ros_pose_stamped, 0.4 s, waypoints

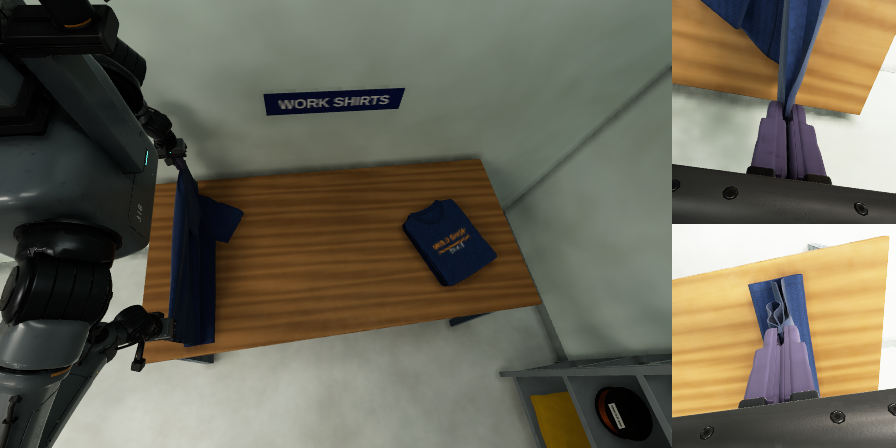R -13 -233 245, 0 0 -100, -100 1 0, 4. L -13 388 245, 0 0 -100, -100 0 0, 6. Base. Camera 383 -415 1271, 14 43 -89, 99 -15 8
right_pose: {position: {x: -0.0125, y: -0.2330, z: 0.2454}, orientation: {x: 0.705, y: -0.709, z: 0.000, w: 0.001}}
right_gripper: {position: 0.0037}
left_pose: {position: {x: -0.0133, y: 0.3878, z: 0.2451}, orientation: {x: 0.707, y: -0.707, z: 0.001, w: 0.001}}
left_gripper: {position: 0.0059}
base: {forward: 0.0000, left: 0.0000, turn_left: 0.000}

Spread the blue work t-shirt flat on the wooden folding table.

right_pose: {position: {x: 0.0008, y: -0.2326, z: 0.2268}, orientation: {x: 0.705, y: -0.710, z: 0.000, w: 0.000}}
right_gripper: {position: 0.0000}
left_pose: {position: {x: -0.0002, y: 0.3880, z: 0.2259}, orientation: {x: 0.707, y: -0.707, z: -0.004, w: 0.002}}
left_gripper: {position: 0.0048}
base: {forward: 0.0001, left: 0.0000, turn_left: 0.000}
